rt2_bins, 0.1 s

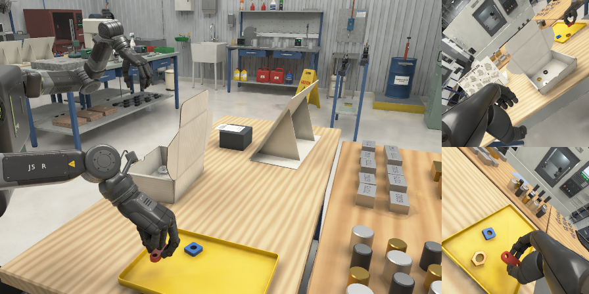R 415 -534 66, 0 0 -100, 87 -50 0, 17, tips 16 31 124, 23 64 125, 6 62 125, -10 40 58, -21 40 53. L 450 184 283, 0 0 -100, -75 66 0, 50, tips 14 -14 124, 21 -79 125, 4 -79 125, -12 -80 121, -27 -82 109. Base. Camera 347 -1157 538, 29 89 -36, 95 -31 1

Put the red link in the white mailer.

0 127 143 138 128 128 129 249 128 128 128 128 128 128 128 128 128 128 128 128 128 129 127 128 128 128 128 128 128 122 128 128 128 128 128 128 128 128 128 128 128 128 128 128 128 128 128 128
